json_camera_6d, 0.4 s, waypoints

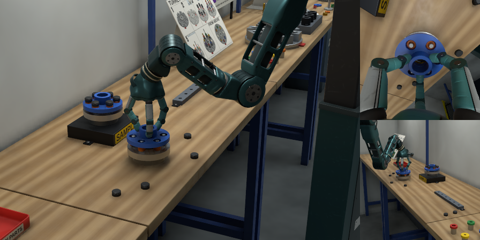R -89 23 1661, -1 92 39, 93 15 -33, 42, tips 0 -28 152, 26 15 152, -26 15 151. Base. Camera 760, 1 -92 -39
{"arm": {"position": [-0.089, 0.023, 1.661], "rotation": [0.363, -0.359, 0.860, 0.932, 0.147, -0.332], "gripper": 0.042, "thumb": [0.000, -0.028, 0.152], "index": [0.026, 0.015, 0.152], "middle": [-0.026, 0.015, 0.151]}, "base": [0.000, 0.000, 0.000]}

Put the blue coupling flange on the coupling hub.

{"arm": {"position": [-0.088, 0.024, 1.662], "rotation": [0.363, -0.358, 0.860, 0.932, 0.148, -0.331], "gripper": 0.028, "thumb": [0.000, 0.005, 0.134], "index": [-0.017, -0.008, 0.121], "middle": [0.017, -0.004, 0.121]}, "base": [0.000, 0.000, 0.000]}
